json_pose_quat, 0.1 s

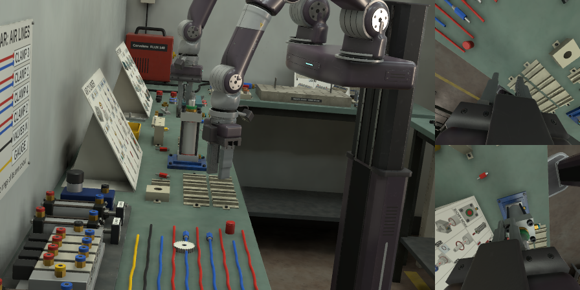R 455 -154 183, 0 0 -100, -95 30 0, 12. L 473 339 111, 0 0 -100, 34 -94 0, 39. Base. Camera 930 1868 543, -27 -93 -22, -96 26 9
{"right": {"position": [0.455, -0.154, 0.183], "rotation": [0.002, -0.590, 0.808, 0.001], "gripper": 0.012}, "left": {"position": [0.473, 0.339, 0.111], "rotation": [0.002, 0.985, 0.173, -0.001], "gripper": 0.039}, "base": [0.000, 0.000, 0.000]}

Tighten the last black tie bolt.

{"right": {"position": [0.457, -0.154, 0.184], "rotation": [0.000, -0.674, 0.739, -0.003], "gripper": 0.026}}
